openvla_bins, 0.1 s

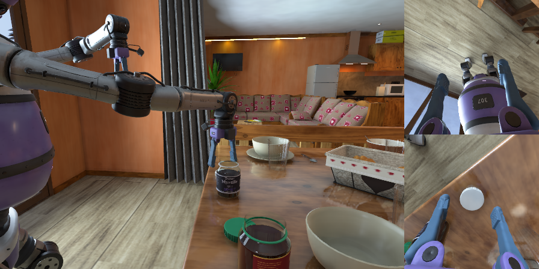R 75 93 811, 0 98 21, 84 -11 54, 85. L -327 -219 919, 0 98 21, 62 16 -77, 100. Camera 317, 0 -98 -21

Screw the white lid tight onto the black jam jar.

129 138 129 128 128 128 217 128 128 128 128 128 128 255
